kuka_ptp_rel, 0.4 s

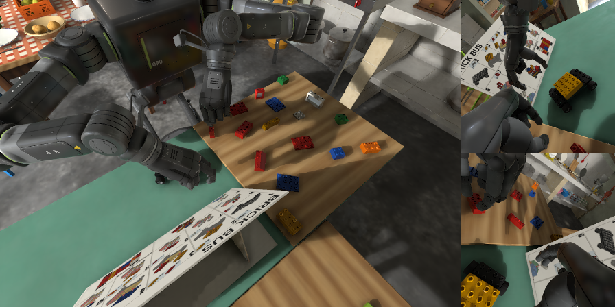R joints 93 54 -73 107 90 -67 1, 506 -166 106, 0 0 -100, 63 78 0, 83, tips 15 -2 124, 24 96 126, 6 96 125, -10 40 66, -21 39 60. L joints 100 27 -74 121 73 -78 48, 403 -26 137, 1 0 -100, -68 73 -1, 7, tips 15 -31 124, 15 -63 125, 6 -43 74, -10 -40 66, -22 -39 60. Torso joints 206. Base. Camera 768 -229 592, -44 32 -84, 59 80 -1

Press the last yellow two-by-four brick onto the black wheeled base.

R: PTP_REL {A1 3.04, A2 -17.03, A3 -4.61, A4 -2.09, A5 -16.20, A6 -2.83, A7 29.05}
R: GRIP(83.8)
L: PTP_REL {A1 -4.13, A2 13.42, A3 3.20, A4 7.92, A5 7.00, A6 4.47, A7 -13.69}
L: GRIP(7.5)
SET_torso({t1 -1.6})
